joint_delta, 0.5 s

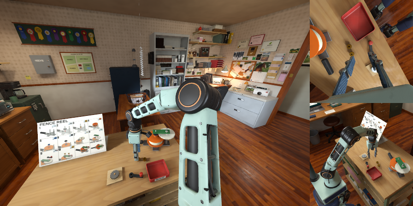R joints 42 31 55 108 -29 57 -40, 482 7 138, 0 0 -100, -91 42 0, 51. Torso joints 329. Camera 5 98 682, 84 -37 -39, -40 -92 0

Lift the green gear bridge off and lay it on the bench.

R538545475348498602376507
